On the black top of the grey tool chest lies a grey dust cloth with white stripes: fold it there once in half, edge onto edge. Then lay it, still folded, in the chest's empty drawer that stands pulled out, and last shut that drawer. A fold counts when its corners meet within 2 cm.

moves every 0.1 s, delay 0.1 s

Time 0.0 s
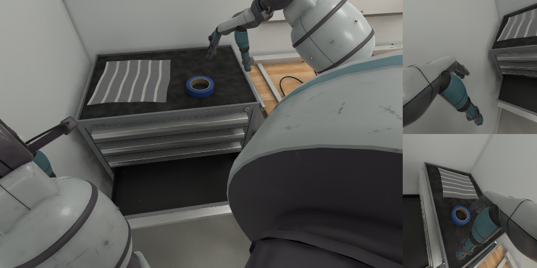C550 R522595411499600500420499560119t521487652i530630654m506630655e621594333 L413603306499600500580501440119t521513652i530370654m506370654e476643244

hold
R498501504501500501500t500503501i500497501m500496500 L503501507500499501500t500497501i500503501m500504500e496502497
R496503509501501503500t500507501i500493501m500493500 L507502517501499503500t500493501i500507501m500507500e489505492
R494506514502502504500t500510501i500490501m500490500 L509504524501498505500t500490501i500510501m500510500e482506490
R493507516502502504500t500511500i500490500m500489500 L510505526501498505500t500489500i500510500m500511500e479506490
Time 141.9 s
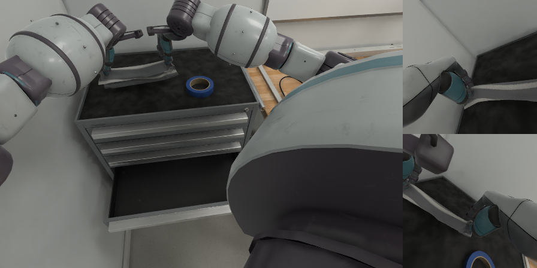C550 R466609436488599506464490593000t522555650i534569655m506568654e588582366 L409610423479598503564516425000t523448651i530429654m507433652e415555287

R516485496500495502500 L516485492502494504500
R518484493501495502500e521495490 L520484490502494505500e500489502
R520483491501495502500e520506486 L521484488502494505500e500488502
R523485487500495502500 L525485486502494505500e501491501
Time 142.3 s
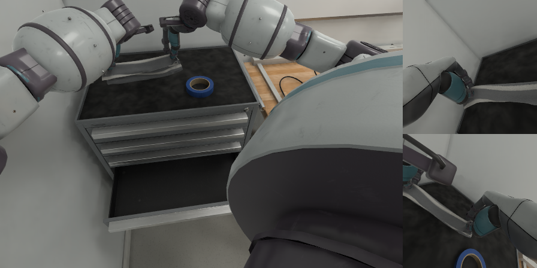C550 R473602434485599506457488589000t522555650i534569655m506568654e597576364 L416603419473596505569523431000t523448651i530429654m506433653e415551287

R526484485500494502500 L526484484502495504500m500509496e501492501
R530486481500494502500 L529486481503495504500e501493501
R532488478500494503500 L531488478503495504500e501494501
R534490474500494503500 L533490476503496505500e501496501
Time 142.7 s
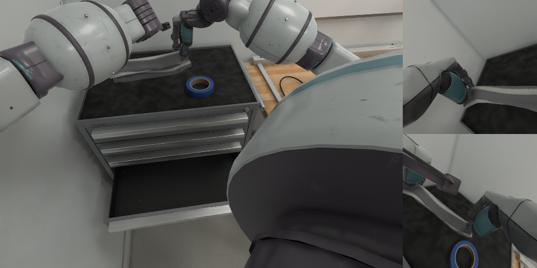C550 R483596427481598506450485585000t522555650i534569655m506568654e606584354 L426596412466594508572531438000t522448651i529429654m506433653e414548287

R536492472500494503500 L534492474503496504500e502497501
R537496469500493503500 L535496472503496504500e502500501
R537499467500492504500 L535499471503497503500e502501501
R537506464499492504500 L534505469503498503500e501506501
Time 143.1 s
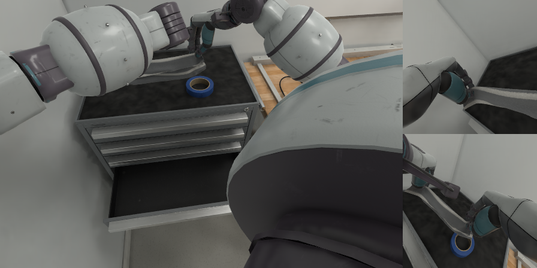C550 R498592416475597506444480580000t522555650i534569655m506567654e612599338 L441592402460591512573539444000t522448651i529429654m506433653e414547287

R535510463499492505500 L533509468504499503500e501508500
R532519461499492505500 L530519467503499502500e501524498
R529527460500492505500 L525526467503499501500e501540495
R522537461501494504500 L518537468503499500500e501557490
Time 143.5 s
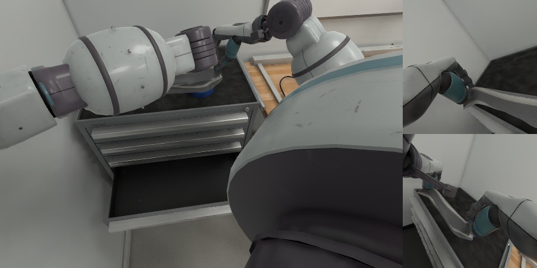C550 R512596400467594504437475573000t522555650i534569655m506567654e617614315 L454596389457588518572546448000t522448651i529429654m506433653e414552287

R514543463502496503500 L511543471503498500500e501560486
R506548467503498502500 L504549475
R501551471504500502500e488525435 L499551479501498500500e500542485
R497552475504501501500e483523438 L495551482501498500500e501551478
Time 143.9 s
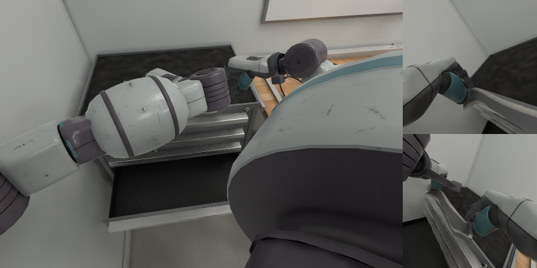C550 R519612385462592506434469568000t522555650i534569655m506567654e617626287 L460613377457588521573548451000t522448651i529430654m506433653e413574282

R494552477504502501500 L493551485501498499500e505564471
R491549480505503500500 L491550487501498498500e508568466
R490548483505504500500 L490549488501498498500e511565464
R489546486506504499500e491502459 L489546490502499499500e512558463
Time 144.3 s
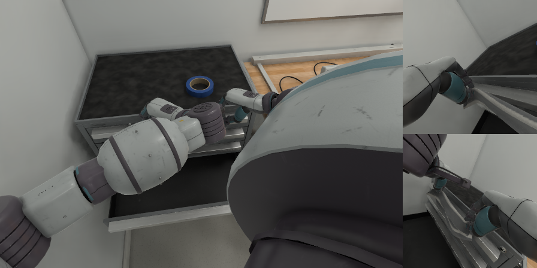C550 R517633376462591514437463568000t522555650i534569655m506567654e609634262 L458633370458588522575547454000t522448651i529430654m506433653e415598271

R489545487506505499500e505491468 L489544492502499499500e514551464
R490542489505505499500e510489476 L489543493502499498500e515545465
R490540491505505499500e506492482 L489541494502500498500e512536469
R489538493505505499500e502496485 L490538495502500498500e512532470
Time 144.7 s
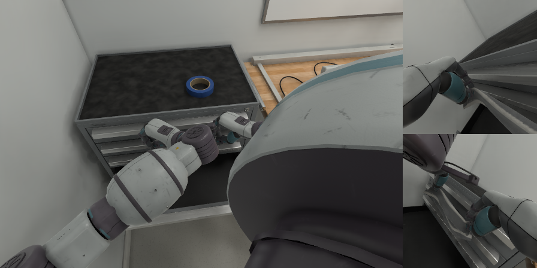C550 R513651371464590524442459570000t522555650i534569655m506567654e609633248 L454651367460589523577546456000t522448651i529430654m506433653e420619256

R488536494505505499500e497499487 L489536496502500498500e510526474
R489533495505506498500e493502489 L490534497502501498500
R489530497505505498500e485508486 L491531498502501498500
R490529498505505498500m501489494e473514480 L491529498501501497500
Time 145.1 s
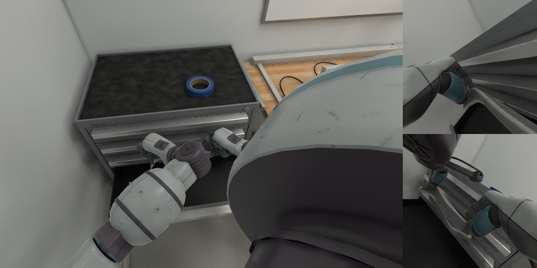C550 R509666370469589533447455571000t522555650i534569655m506567654e608633242 L450666365463590525579544457000t522448651i529430654m506433653e424629246

R490528498504505499500e467516477 L492529497501501497500
R489524499504505499500 L491524498502501498500
R491523499504505498500 L492524499502501498500
R492521500504504498500 L494522499501501497500
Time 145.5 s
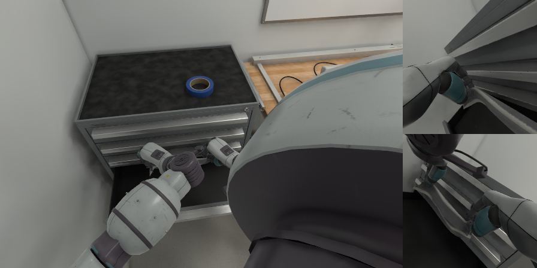C550 R506677370474587541451451572000t522555650i534569655m506567654e595639234 L447677365467590527580542457000t522448651i529430654m506433653e424632242

R493520500503504498500e475509488 L495520499501501497500
R493519501503504498500e478508491 L495518500502501498500
R494518501503505498500e481506492 L494518500502501498500
R493516501503504499500e481506493 L494517499
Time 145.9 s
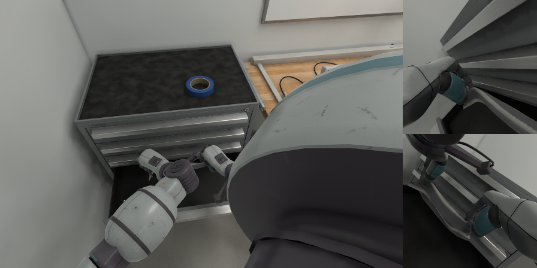C550 R503685370479586546454449573000t522555650i534569655m506568654e584643228 L445685364470591529580540457000t522448651i529430654m506433653e424634238

R494515500502504499500e481505493 L495515499501501498500
R497511500 L498511499
R498502501501501499500 L498502501501500499500
R501501500 L501501500
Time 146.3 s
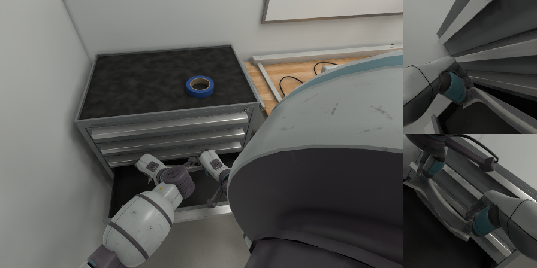C550 R501691371483585550457448574000t522555650i534569655m506568654e578645226 L443691364473591531581539456000t522448651i529430654m506433653e423635236

hold
hold
hold
L500499500
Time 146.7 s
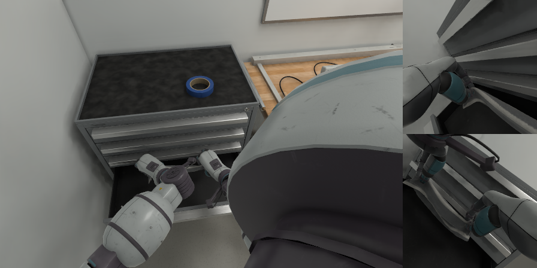C550 R501691371483585550457448574000t522555650i534569655m506568654e577645226 L443692364473591531581539457000t522448651i529430654m506433653e423636236

R501499500 L500498501
hold
hold
hold
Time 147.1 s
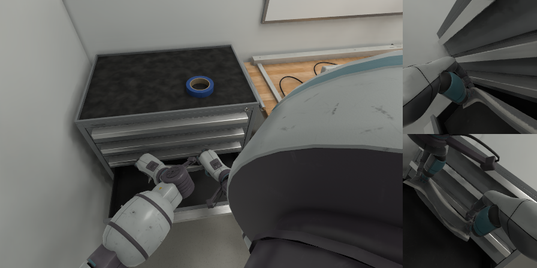C550 R502691371483585550457448574000t522555650i534569655m506568654e577645226 L443691365473591531581539457000t522448651i529430654m506433653e423635236

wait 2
R499505501499500500500 L499505499
R498511501498501500500e500502505 L499511499
R498515501497501499500e501503508 L499516499499500499500
R498516501496502499500e502503509 L498517499
R497519501494502499500e502503512 L497519498498500498500
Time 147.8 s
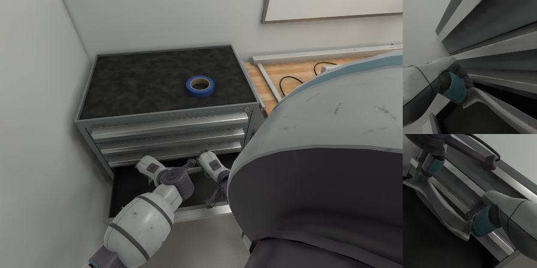C550 R501695371484586548458450575000t522555650i534569655m506568654e577645228 L443695364474591531581538456000t522448651i529430654m506433653e425636236

R496521501493502498500e502504514 L497521498498501498500
R497523500492503498500e501504515 L496524498498501497500
R497525498490504498500e503504515 L496526496497502496500
R496521495489504498500e504503516 L495521494496502496500
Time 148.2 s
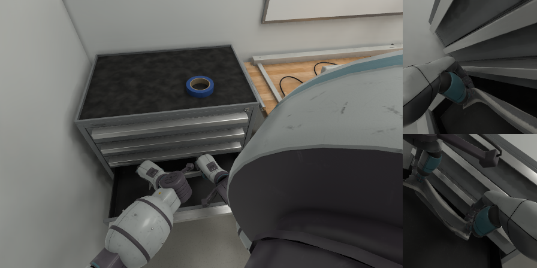C550 R500704371488591540459459581000t522555650i534569655m506568654e578647233 L442705363477593528582534455000t522448651i529430654m506433653e426637235

R498520492488504498500e507502516 L497521491494502495500
R498518490489505499500e509500516 L498519489494502494500
R499517489489505499500e511499517 L498517488493503493500
R499516489489504499500e512499518 L498516488493503494500
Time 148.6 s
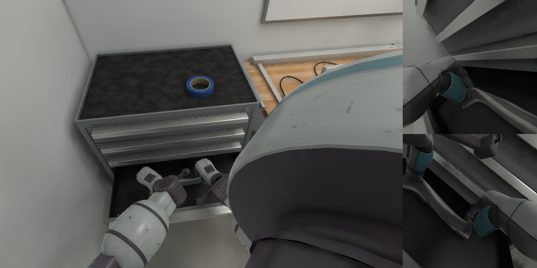C550 R499714368491596525464473589000t522555650i534569655m506568654e581648240 L440714360484596521583525450000t522448651i529430654m506433653e425638233

R501518489490504499500e513498518 L499518487493503495500t504469485
R501517491492503499500e514498519 L500517490493503495500
R501515492493503500500e514497519 L500515493494502496500
R502515493494503500500e512497517 L501515493495502497500
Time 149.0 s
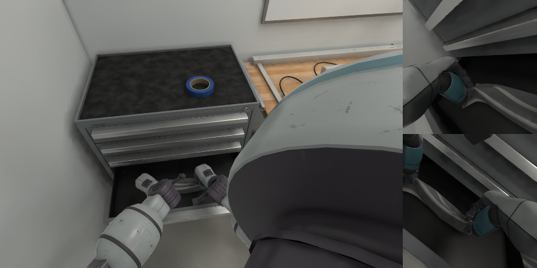C550 R498721363493599512469486594000t522555650i534569655m506568654e585647247 L440721355492599512582513444000t522448651i529430654m506433653e423638231

R501512495495502500500e509498514 L501512495496502498500
R501510496496501500500e507498512 L500510496497502498500
R501509497497501500500e506498510 L501510496497501498500
R500505499e504499507 L499504498
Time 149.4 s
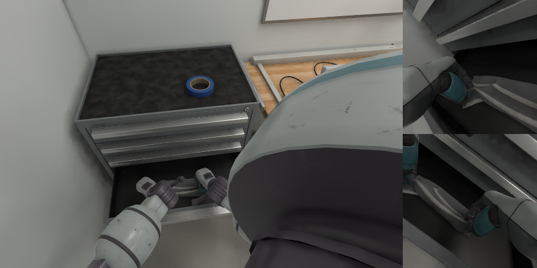C550 R499727360494600505472493596000t522555650i534569655m506568654e590646253 L441727352496600506581507442000t522448651i529429654m506433653e423638230

Re502500503 L501502499
hold
hold
hold
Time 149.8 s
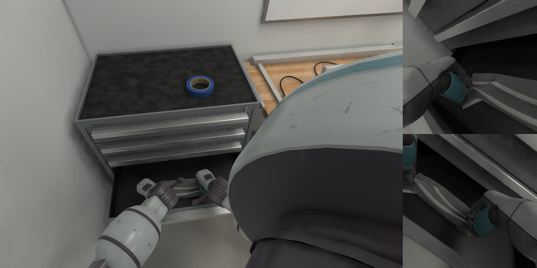C550 R499728359494600504473494596000t522555650i534569655m506568654e591646254 L441728351497600505581505441000t522448651i529429654m506433653e424638230

hold
hold
R500501499 L500501500
hold
hold
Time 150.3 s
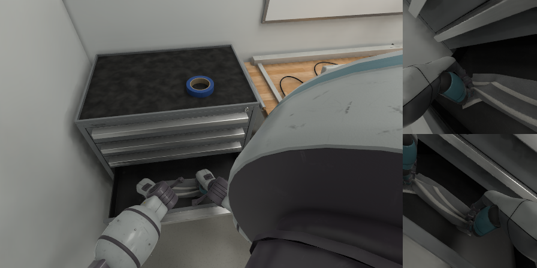C550 R499728359494600504473494596000t522555650i534569655m506568654e591646254 L441728351497600505581505441000t522448651i529429654m506433653e424638230

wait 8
R500496500e505498505 L500496500499500501500
R500492500e510495509 L500492500499500502500
R501489499e514493512 L501489499499500502500
R501487497e512494507 L501488497498500503500
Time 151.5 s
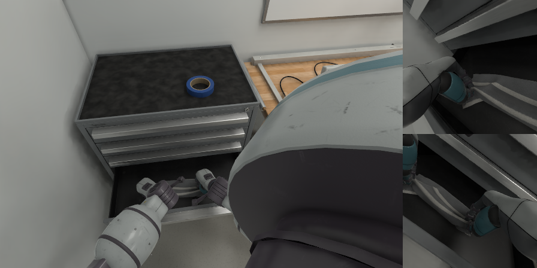C550 R499726359494600504473494596000t522555650i534569655m506568654e593645256 L441726351495600504581506441000t522448651i529429654m506433653e423638231

R501487495e508496500 L502487495498500503500
R499486495501500499500e503498495 L501485496498500503500
R500488495e502498494 L500488496
R501492496501500499500e502498494 L500492497499500502500
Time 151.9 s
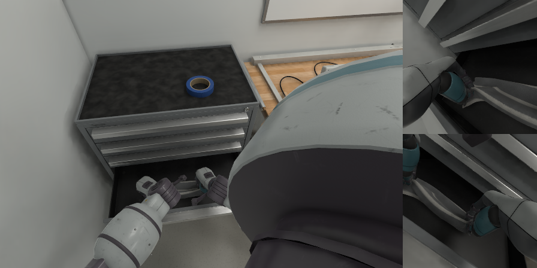C550 R499721358494600505473494596000t522555650i534569655m506568654e596643256 L441721349491600502580508441000t522448651i529429654m506433653e422637231

R501496498e501499496 L500496498
Re500500499
R500500500
hold
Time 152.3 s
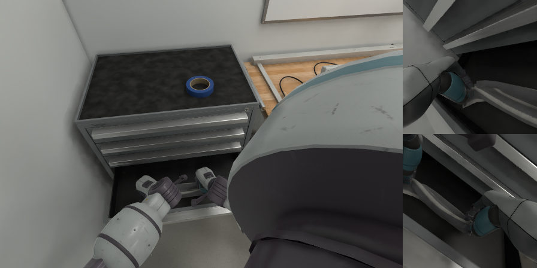C550 R500719357495600506473493596000t522555650i534569655m506568654e596643255 L441719348490599501580509441000t522448651i529429654m506433653e421637230

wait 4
R500499500
R500497501 L500498501498502501500
R501496502 L501495503497505502500
R501494503 L502493504497508503500
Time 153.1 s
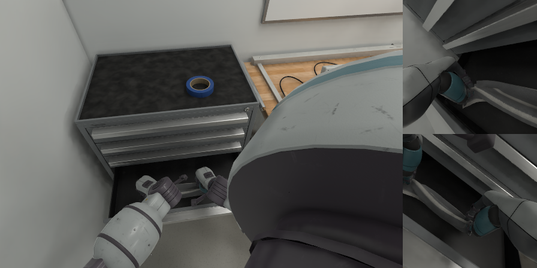C550 R500718357495600506473493596000t522555650i534569655m506568654e597643255 L441718348489599500580509440000t522448651i529429654m506433653e421637231

R502493504 L503493504496510503500e491491508
R501492506500499499500 L502492505495511504500
R501492507 L502492507496512504500
R501493507 L503494507496512503500
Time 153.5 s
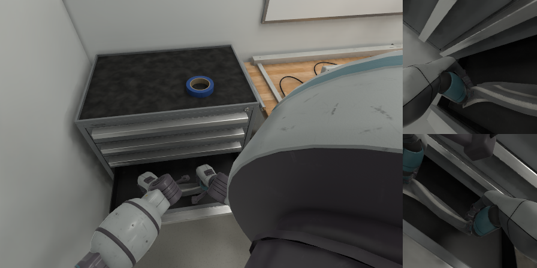C550 R500715359495600506472493596000t522555650i534569655m506568654e598642257 L441715350483599496570509429000t522448651i529429654m506433653e418633234

R501494506 L502495506497512502500
R500495505 L501495505497510502500
R500497503501500499500 L500497504498508502500
R500498502
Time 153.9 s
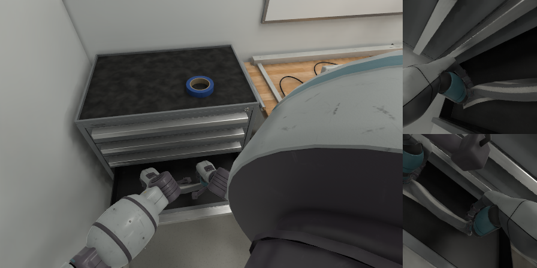C550 R500713361496600506472493596000t522555650i534569655m506568654e599642260 L442713353479597494557508418000t523448651i529429654m506433653e415630236

R499500501
L497500500500500499500
hold
L495501500
